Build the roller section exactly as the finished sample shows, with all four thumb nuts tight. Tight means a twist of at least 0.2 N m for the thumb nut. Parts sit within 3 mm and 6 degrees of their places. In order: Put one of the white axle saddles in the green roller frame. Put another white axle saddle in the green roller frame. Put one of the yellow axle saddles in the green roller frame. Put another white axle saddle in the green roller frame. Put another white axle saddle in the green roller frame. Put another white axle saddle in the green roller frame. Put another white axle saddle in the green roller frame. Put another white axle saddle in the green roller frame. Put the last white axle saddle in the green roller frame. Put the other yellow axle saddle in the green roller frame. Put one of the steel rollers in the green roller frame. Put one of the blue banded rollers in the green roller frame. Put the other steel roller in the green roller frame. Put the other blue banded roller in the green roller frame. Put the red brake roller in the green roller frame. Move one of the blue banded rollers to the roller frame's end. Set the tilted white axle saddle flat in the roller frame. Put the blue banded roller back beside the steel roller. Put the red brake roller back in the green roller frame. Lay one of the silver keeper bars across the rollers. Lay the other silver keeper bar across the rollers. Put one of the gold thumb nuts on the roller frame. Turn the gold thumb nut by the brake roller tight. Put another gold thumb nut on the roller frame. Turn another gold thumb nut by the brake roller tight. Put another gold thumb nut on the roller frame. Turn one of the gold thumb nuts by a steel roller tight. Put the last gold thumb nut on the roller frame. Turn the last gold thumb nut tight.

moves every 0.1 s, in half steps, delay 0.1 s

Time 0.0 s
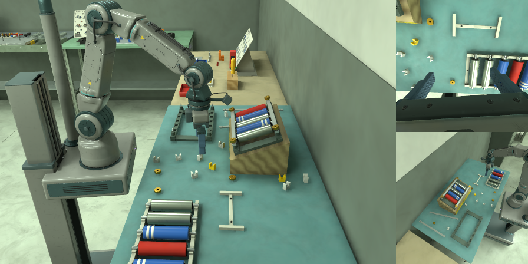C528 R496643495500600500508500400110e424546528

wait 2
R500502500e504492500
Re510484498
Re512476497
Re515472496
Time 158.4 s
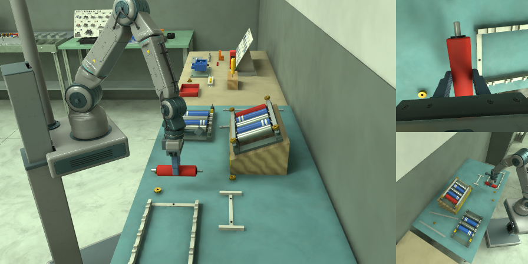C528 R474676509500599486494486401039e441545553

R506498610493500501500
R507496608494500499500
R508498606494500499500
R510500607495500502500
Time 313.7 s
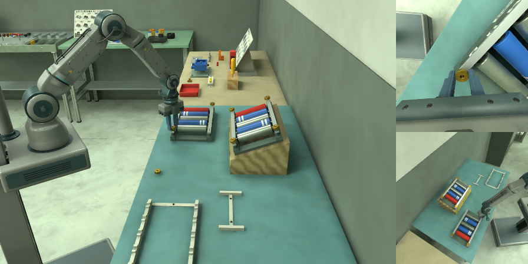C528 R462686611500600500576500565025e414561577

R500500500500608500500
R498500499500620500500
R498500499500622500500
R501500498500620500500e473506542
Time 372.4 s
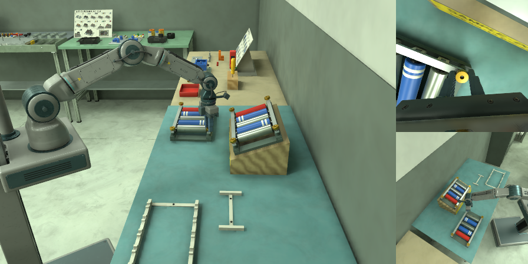C528 R504687607501600500531500405025e428589586

R495500502500624500500e486512529
R495500502500624500500
R494500504502624501500
R496500505502624501500
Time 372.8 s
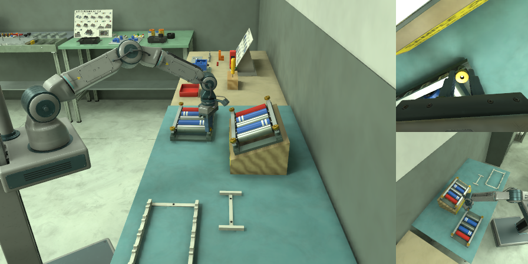C528 R504687607501600500445500417025e425592591

R496500505502622501500
R496500505500622500500
R496500503500624500500e490520526
R496500503502620501500
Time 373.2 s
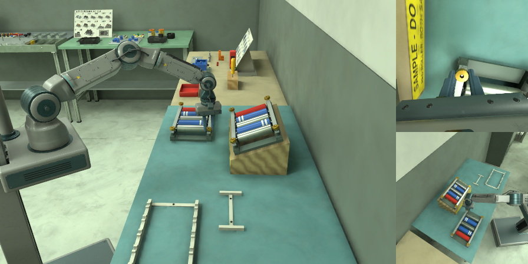C528 R504687608501600500400501491024e423594595

R496500503500606500500
R495500502500588500500
R496500500501570503500
R496502500501552503500
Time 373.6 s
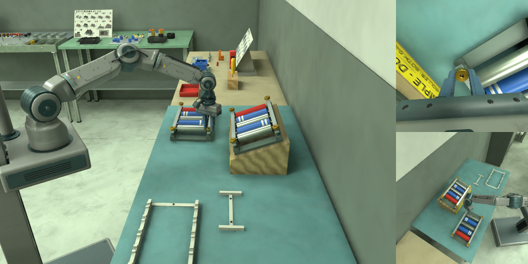C528 R504687608501600500419501558025e421597599

R496502505500530500500
R496502505500512500500
hold
hold
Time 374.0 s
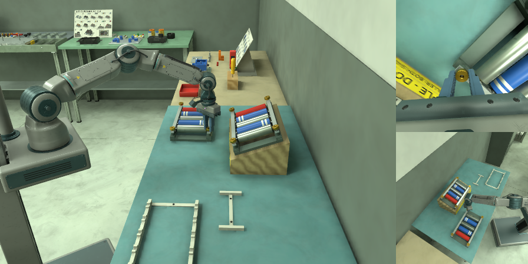C528 R504687607501600500431501572024e421598600

R496500503502524501500
R496500503502544501500
R496500505500534500500
R496500505499516502500
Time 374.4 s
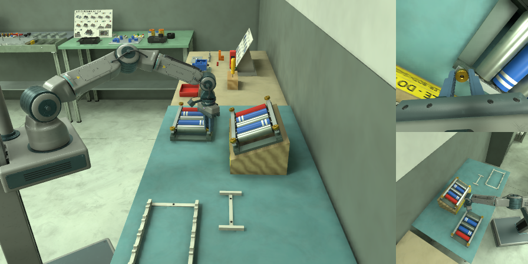C528 R504687607500600500445500583024e421598600

hold
hold
R496500503502526501500
R496500503502548501500
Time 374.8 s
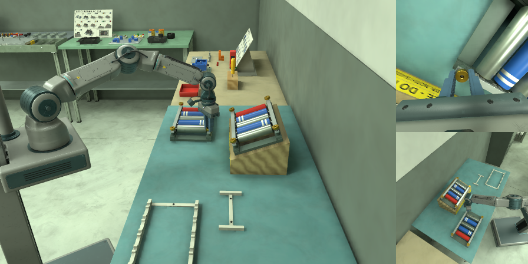C528 R504687607500600499449500586024e421599600

R496500505500538500500
hold
hold
R498500504502526501500e496510507
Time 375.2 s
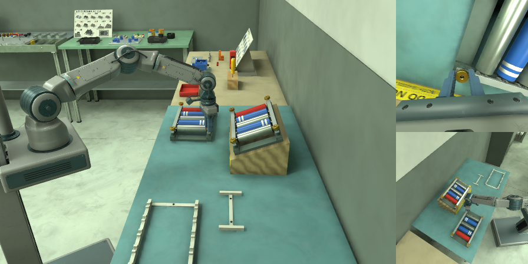C528 R504687607500600499467501595025e420600601

R497500505502546501500
R498500504500536500500
hold
hold
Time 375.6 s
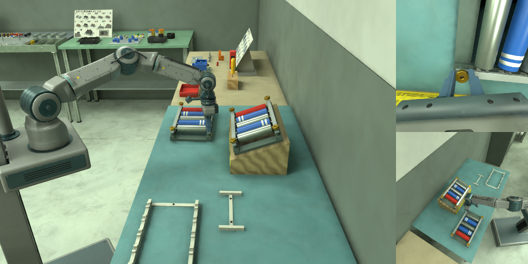C528 R504687607500600500489500599024e420601602

hold
R498500504500500500514
R498500504500500500512
hold
R501500498
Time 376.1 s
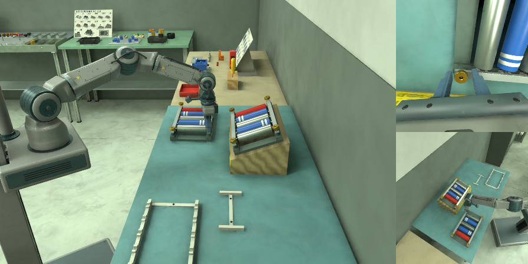C528 R503687608500600500489500599036e420601602

R503500499500474500500
R503500499500426500500
R501500498500390500500
R499500497502380501500
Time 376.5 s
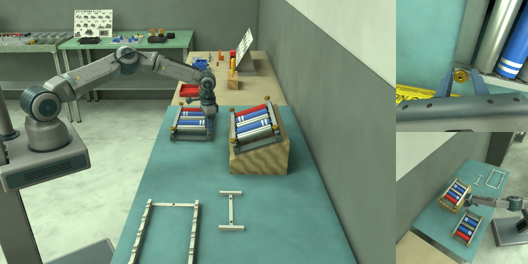C528 R504687608500600499465501594036e420600601

R500500500502380501500
R500498500500378500500e506486487
R500498500500378500500
R500500500500378500500
